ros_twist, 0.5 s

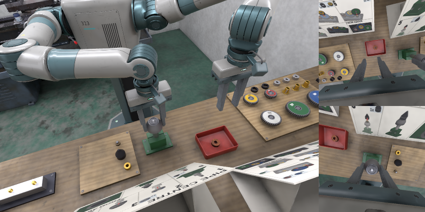R 521 233 127, 0 0 -100, 34 -94 0, 56. L 500 479 196, 0 0 -100, 31 -95 0, 43. Base. Camera 917 305 644, -68 -8 -73, -2 100 -8

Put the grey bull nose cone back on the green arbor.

right_twist: {linear: {x: 0.002, y: -0.001, z: -0.005}, angular: {x: 0.00, y: 0.00, z: 0.00}}
right_gripper: {position: 0.046}
left_twist: {linear: {x: 0.000, y: 0.000, z: 0.000}, angular: {x: 0.00, y: 0.00, z: 0.00}}
left_gripper: {position: 0.043}
cmd_vel: {linear: {x: 0.000, y: 0.000}, angular: {z: 0.000}}
